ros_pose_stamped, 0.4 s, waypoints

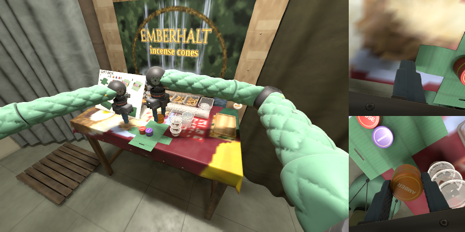R 674 -67 140, 0 0 -100, 58 -81 0, 42. L 794 127 57, 0 0 -100, -59 -81 0, 0. Camera 149 -19 511, 80 -19 -57, -23 -97 0
right_pose: {position: {x: 0.6738, y: -0.0667, z: 0.1400}, orientation: {x: 0.952, y: 0.305, z: -0.002, w: 0.000}}
right_gripper: {position: 0.0423}
left_pose: {position: {x: 0.7942, y: 0.1271, z: 0.0574}, orientation: {x: 0.951, y: -0.309, z: 0.001, w: 0.002}}
left_gripper: {position: 0.0000}

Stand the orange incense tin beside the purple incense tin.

right_pose: {position: {x: 0.6733, y: -0.0433, z: 0.0767}, orientation: {x: 0.942, y: 0.337, z: 0.001, w: 0.002}}
right_gripper: {position: 0.0344}
left_pose: {position: {x: 0.7940, y: 0.1269, z: 0.0566}, orientation: {x: 0.951, y: -0.309, z: 0.001, w: 0.001}}
